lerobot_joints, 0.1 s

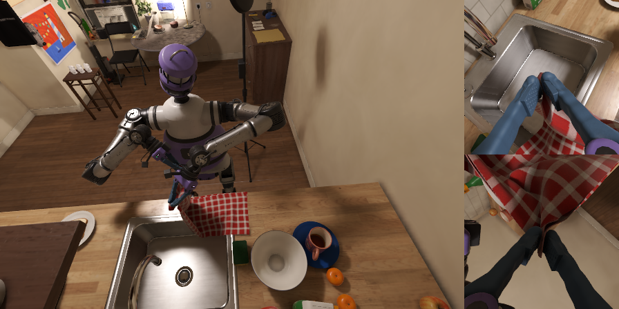R joints 79 27 -50 128 75 -87 -11, 388 -2 280, 37 62 -69, -85 -7 -52, 2. L joints 124 28 -110 103 95 -36 -149, 546 -8 282, 50 -58 -65, -76 -66 0, 2. Torso joints 263. Camera 924 241 1004, -63 -1 -78, 6 100 -6
{"right_j1.pos": 79.0, "right_j2.pos": 26.7, "right_j3.pos": -50.1, "right_j4.pos": 128.4, "right_j5.pos": 74.9, "right_j6.pos": -86.7, "right_j7.pos": -10.6, "right_grip.pos": 2, "left_j1.pos": 124.5, "left_j2.pos": 27.9, "left_j3.pos": -110.3, "left_j4.pos": 102.5, "left_j5.pos": 95.3, "left_j6.pos": -35.8, "left_j7.pos": -148.6, "left_grip.pos": 2, "t1.pos": 262.7}

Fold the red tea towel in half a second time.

{"right_j1.pos": 77.8, "right_j2.pos": 22.4, "right_j3.pos": -55.5, "right_j4.pos": 127.7, "right_j5.pos": 67.7, "right_j6.pos": -84.3, "right_j7.pos": -11.5, "right_grip.pos": 0, "left_j1.pos": 123.4, "left_j2.pos": 32.8, "left_j3.pos": -112.5, "left_j4.pos": 106.1, "left_j5.pos": 93.2, "left_j6.pos": -34.0, "left_j7.pos": -150.0, "left_grip.pos": 0, "t1.pos": 261.9}
